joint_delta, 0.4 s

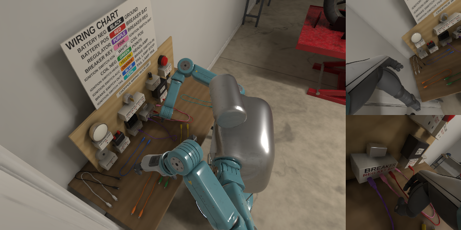R joints 119 21 -126 109 -102 91 -8, 508 -192 867, 21 3 -98, 14 -99 0, 12, tips 17 28 107, 17 66 108, 7 43 74. L joints 33 124 32 107 125 -93 32, 329 341 1283, 0 0 -100, -100 0 0, 96, tips 15 12 123, 21 -106 124, 4 -106 125. Torso joints 232. Base. Camera 171 576 1927, 20 -59 -78, -97 -25 -6

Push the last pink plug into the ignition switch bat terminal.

R460486486461479483511501t500500500i500500501m500500500 B500500500
